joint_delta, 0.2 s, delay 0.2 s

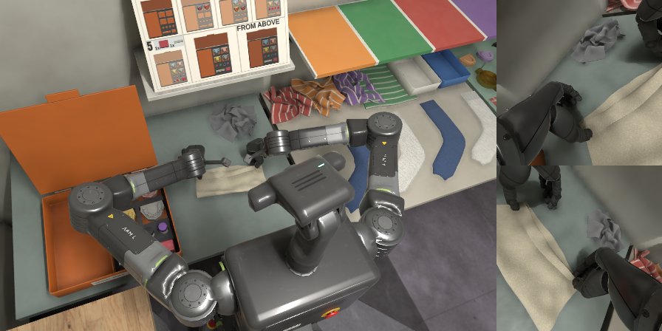R joints 89 39 -101 112 -125 67 -111, 462 -105 823, -17 -4 -98, 96 22 -17, 0, tips 15 40 123, 21 55 125, 4 55 125, -13 49 122, -28 52 109. L joints 93 35 -110 106 44 -55 76, 516 87 817, 1 -1 -100, -96 26 -1, 63, tips 15 -7 125, 21 -85 126, 4 -85 126, -12 -85 122, -28 -87 109. Torso joints 250. Base. Camera -114 215 1901, 46 -23 -86, -34 -94 7

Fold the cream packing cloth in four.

Rt500506498i500495498m500498499r500501500l500500500 L498501499500494500503485t500492500i500509500m500508500r500509500l500508500 B500500500
